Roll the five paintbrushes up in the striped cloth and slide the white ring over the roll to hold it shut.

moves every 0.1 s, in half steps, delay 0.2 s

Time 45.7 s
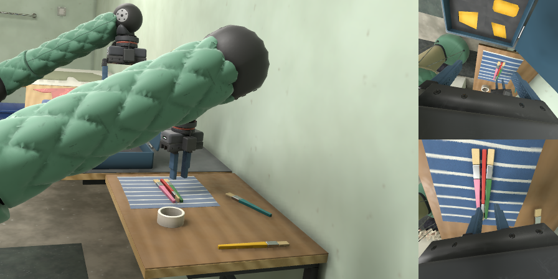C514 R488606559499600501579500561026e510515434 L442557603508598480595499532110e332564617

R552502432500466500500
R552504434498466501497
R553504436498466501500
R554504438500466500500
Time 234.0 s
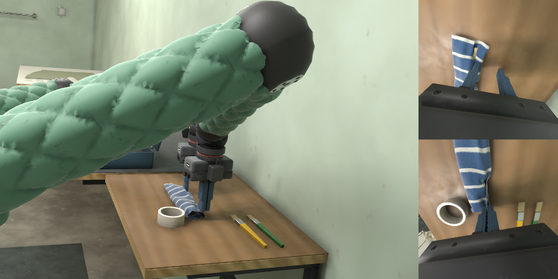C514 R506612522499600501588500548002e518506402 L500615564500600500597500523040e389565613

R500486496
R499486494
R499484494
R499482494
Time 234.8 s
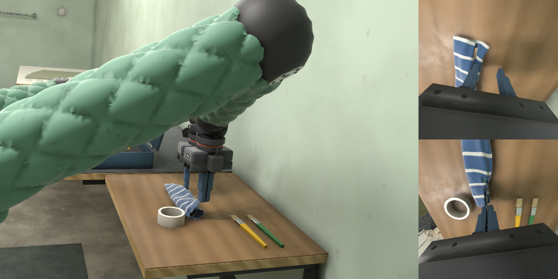C514 R506605521499600501588500548002e517504399 L500614563500600500597500523040e389565613

R499482494
R499482494
R499480494
R501482493
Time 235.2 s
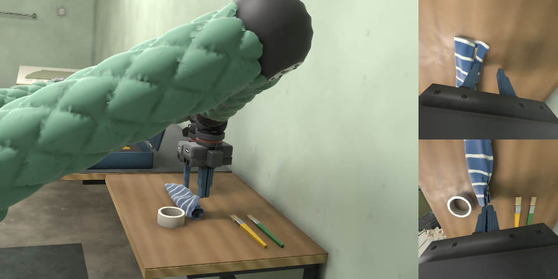C514 R505602521499600501588500548002e517502399 L500614563500600499597500523040e389565613

R501484493
R501486493
R502488495
R502490495
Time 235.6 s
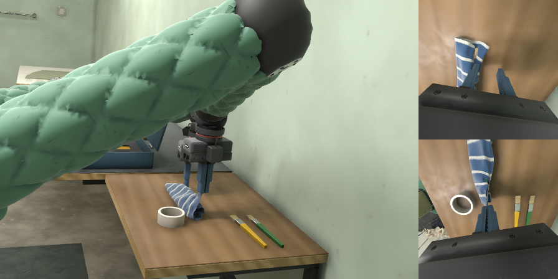C514 R505600521499600501588500548002e516501398 L500613563500600499597501523040e390565613

hold
hold
hold
R503496494
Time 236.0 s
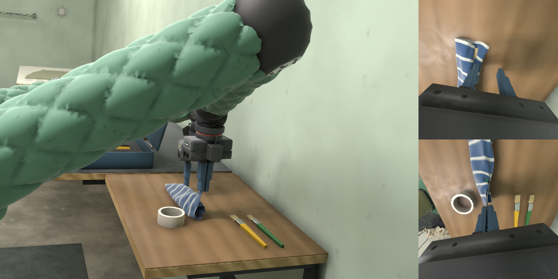C514 R505599521499600501588500548002e516501397 L500613563499600499597501523040e390564613

R504500491
R506504490
R506508490
R505510488
R507512487499498498500
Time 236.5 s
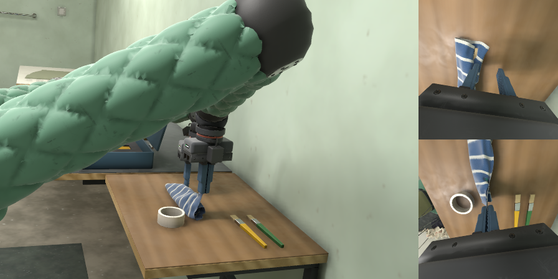C514 R505600520499600502588500548002e517501397 L501613563499600499597501523040e390565613

R507510487
R506508485
R506508485
R506508485 L498514501503500498500
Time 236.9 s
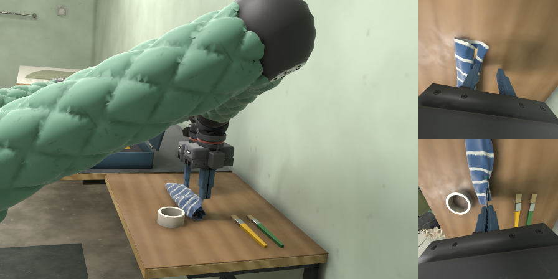C514 R506603519500600502587500548002e517502396 L501613563500600499597501524040e390565613

R506508485 L498514501
R506508485
R507506484
R507506484
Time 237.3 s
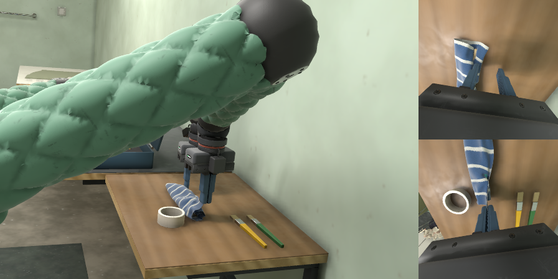C514 R507605517499600502587500549002e518503395 L501614563500600499597500524040e390565613

R505504488
R504502491
hold
hold
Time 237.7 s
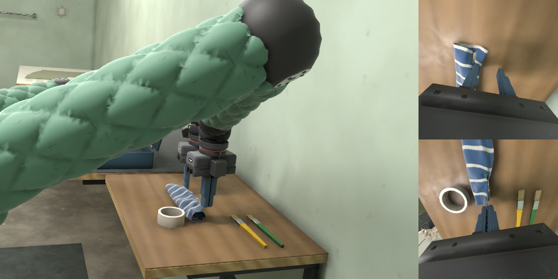C514 R508606516500600502587500549002e519504394 L501614563500600499597500524040e389565613

R501500493
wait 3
R502502495
R501506497
R500510500
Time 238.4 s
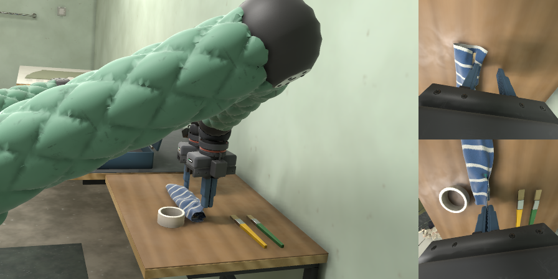C514 R508607516500600502587500549002e519504394 L501614563500600499597500524040e389565613

R498512501
R498510501 L499504498
R498508501 L499498498502502499500
R499506498 L499492498502504499500
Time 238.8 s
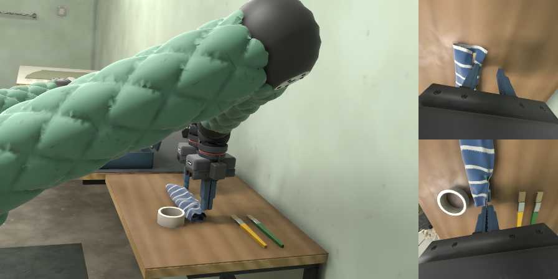C514 R507609517500600501587500549002e519505395 L501615563500600499597500524040e389565613

L499488498502504499500
L498486501502504499500
L494490506
L488496511500502500500
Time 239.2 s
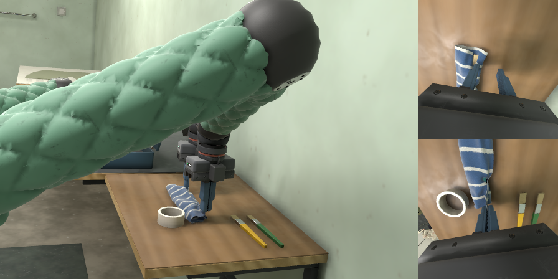C514 R507610517500600501587500549002e519505396 L500613564501600500598499522040e389565613

L483502514
L486504512
L491502509
L497500502
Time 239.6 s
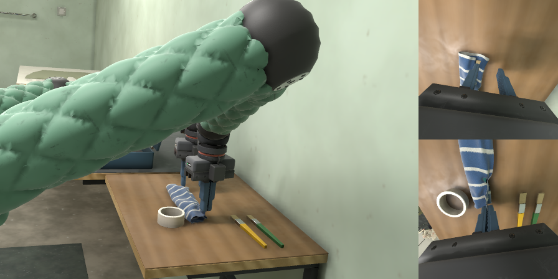C514 R507610517500600501587500549002e519505396 L498612566501600500598499520040e386564614

hold
hold
hold
L500504496
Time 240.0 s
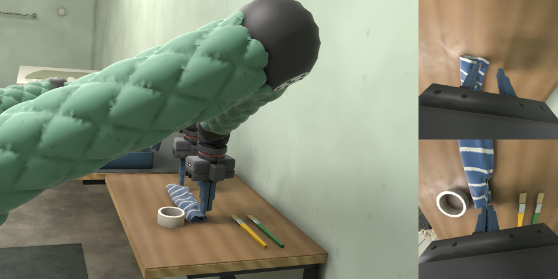C514 R507610517500600501587500549002e519505396 L497612568501600500598499520040e384565615

L502506495e486506503
L503510494
L505512493
L501514493
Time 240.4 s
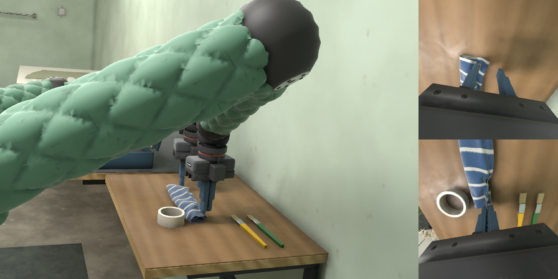C514 R507610517500600501587500549002e519505396 L497613568501600500598499520040e384564615

L500510496
L498508497
hold
L500506496
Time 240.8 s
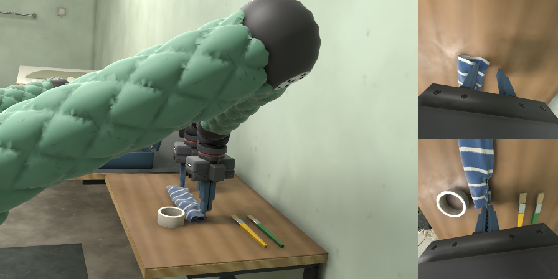C514 R507610517500600501587500549002e519505396 L498615567501600500598499520040e385565614

hold
hold
hold
L499506498
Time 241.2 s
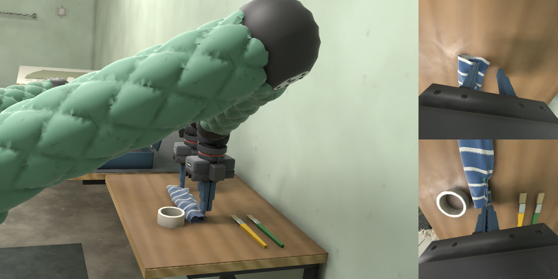C514 R507610517500600501587500549002e519505396 L498616567501600500598499520040e385565614

L498506501
L497506504
L497506504
L496506505
L497506506
L497504506
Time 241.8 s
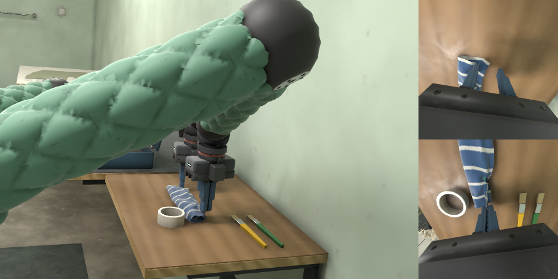C514 R507610517500600501587500549002e519505396 L497616568501600500598499520040e384565615

L497508504
L498504505
L498504505
L497504506
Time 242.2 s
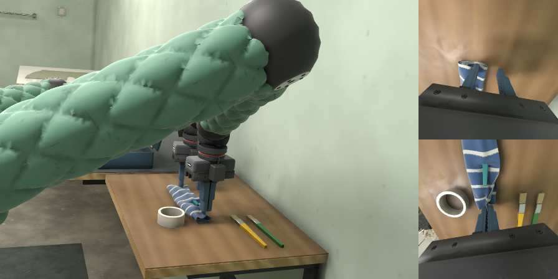C514 R507610517500600501587500549002e519505396 L497616569500600500598500520040e383566615

L496500505
L497498504
L498498505
L498500505
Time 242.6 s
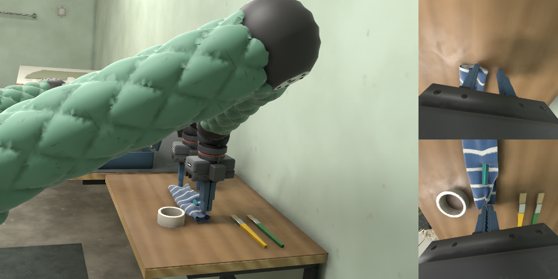C514 R507610517500600501587500549002e519505396 L496616571501600500598499520040e382566615

L497500504
L497500504
L497500504
L497500504
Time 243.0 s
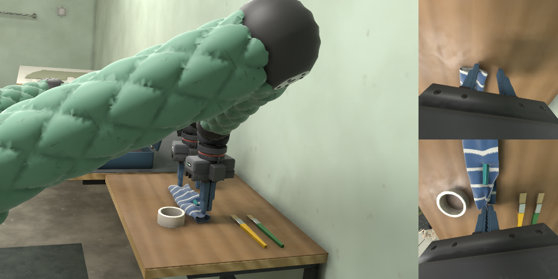C514 R507610517500600501587500549002e519505396 L496616573501600500598499520040e381566615

hold
L499500498
hold
hold
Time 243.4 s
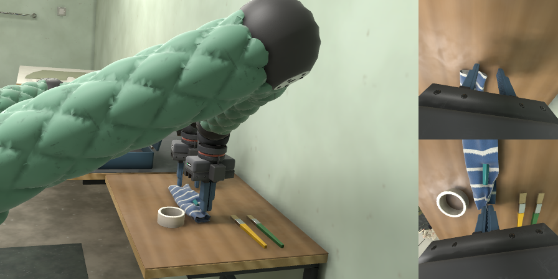C514 R507610517500600501587500549002e519505396 L495616574501600500598499520040e380566616

hold
hold
hold
R501500497500500500520
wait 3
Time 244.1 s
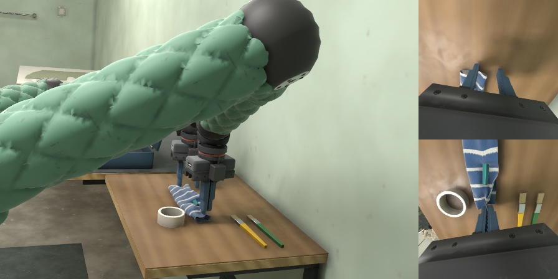C514 R507609517500600501587500549012e519505396 L495616574501600500598499520040e380566616

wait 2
R500496496 L498494497
R500490496500502500504 L496486497
R500480496 L496476497
R499476498502504499506 L494472497
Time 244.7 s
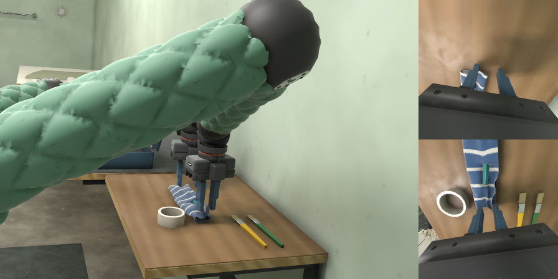C514 R507609517500600501587500548022e519505396 L495616574501600500598499520040e380566616

R494478506 L490474494500496500500
R490482515500504500500 L486478492500494500500
R486490524500504500500 L482486489500492500500e471500505
R483496530500504500504 L482492487500490500500
